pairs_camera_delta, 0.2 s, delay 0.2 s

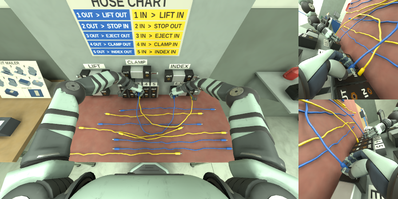R 188 -22 812, 0 37 93, -100 0 0, 8, tips 13 30 104, 21 51 105, 6 51 106, -9 36 47. L -79 -36 786, -1 43 90, -100 -1 0, 8, tips 13 -30 103, 20 -50 105, 5 -52 106, -8 -36 47. Base. Head 0 54. Camera 1545, 0 -58 -81

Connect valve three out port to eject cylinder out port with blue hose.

R: position x=+0 y=-4 z=-1 rotation rx=+1.5 ry=+0.3 rz=+0.4 grip=-8 thumb thumb_x=+5 thumb_y=+26 thumb_z=-13 index index_x=-3 index_y=-13 index_z=-5 middle middle_x=-2 middle_y=-15 middle_z=-8 ring ring_x=+0 ring_y=+0 ring_z=+0 | L: position x=-1 y=-3 z=-1 rotation rx=+0.9 ry=+0.6 rz=+0.8 grip=-8 thumb thumb_x=+3 thumb_y=-23 thumb_z=-10 index index_x=-2 index_y=+14 index_z=-5 middle middle_x=+0 middle_y=+9 middle_z=-4 ring ring_x=+0 ring_y=+0 ring_z=+0
